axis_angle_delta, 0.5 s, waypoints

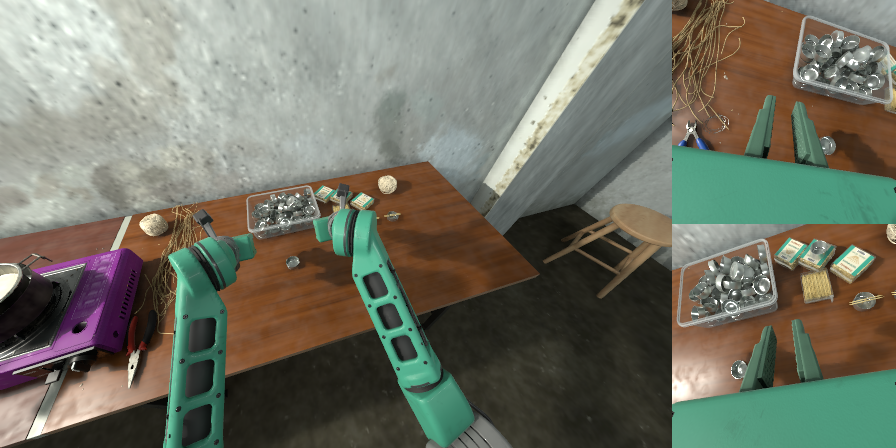R 678 -131 67, 75 -1 -67, -1 -100 0, 22. L 680 119 68, 75 0 -67, 0 -100 0, 22. Base. Head -17 49. Camera 275 -23 532, 63 -19 -75, -29 -96 0

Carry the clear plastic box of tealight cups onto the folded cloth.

right position: 13.7 1.0 -0.3; rotation: 0.14 -0.99 -0.05 3.3
left position: 13.9 -2.0 -0.3; rotation: -0.01 -1.00 -0.09 3.3
base: 0.0 0.0 0.0
